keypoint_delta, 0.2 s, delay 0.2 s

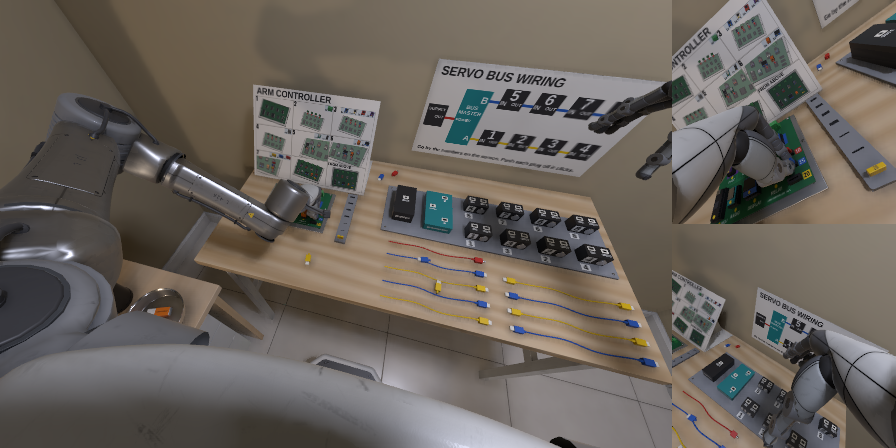R 485 263 350, -30 95 2, 8 0 100, 104, tips 9 -10 133, 25 112 135, 6 113 135, -11 113 131. L -67 615 479, 2 100 5, -19 5 -98, 0, tips 17 -42 133, 18 -57 135, 7 -49 68, -11 -46 60. Base. Head 14 54. Camera 652, 0 81 58, 100 0 0

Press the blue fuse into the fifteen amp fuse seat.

R500500500500500501500500501m500500500 L499507500500500500500500500t503481492i504520491m500500500r500501501 B500500500 E500500
